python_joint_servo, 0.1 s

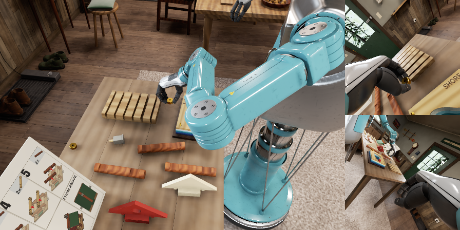R joints -34 64 39 103 123 -70 -73, 340 -414 203, 17 30 -94, 47 81 34, 12, tips 16 33 125, 21 60 126, 4 60 125. L joints 63 54 -83 128 27 -84 88, 435 213 133, 1 -1 -100, -98 -19 -1, 16, tips 15 -31 124, 24 -62 125, 6 -62 125. Torso joints 358. Base. Camera 161 828 748, 27 -64 -72, -92 -40 1
right.servo_j([-0.586, 1.109, 0.681, 1.804, 2.146, -1.217, -1.274])
right.gripper.move(0.012)
right.move_thumb(0.016, 0.033, 0.125)
right.move_index(0.021, 0.060, 0.126)
right.move_middle(0.004, 0.060, 0.125)
left.servo_j([1.107, 0.942, -1.443, 2.235, 0.467, -1.463, 1.535])
left.gripper.move(0.016)
left.move_thumb(0.015, -0.031, 0.124)
left.move_index(0.024, -0.062, 0.125)
left.move_middle(0.006, -0.062, 0.125)
torso.move(0.358)
base.move(0.000, 0.000, 0.000)

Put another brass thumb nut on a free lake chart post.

right.servo_j([-0.585, 1.110, 0.676, 1.801, 2.146, -1.216, -1.276])
right.gripper.move(0.011)
right.move_thumb(0.016, 0.034, 0.124)
right.move_index(0.021, 0.061, 0.126)
right.move_middle(0.004, 0.060, 0.126)
left.servo_j([1.010, 1.017, -1.457, 2.337, 0.382, -1.607, 1.756])
left.gripper.move(0.001)
left.move_thumb(0.017, -0.048, 0.119)
left.move_index(0.022, -0.054, 0.123)
left.move_middle(0.006, -0.055, 0.122)
torso.move(0.359)
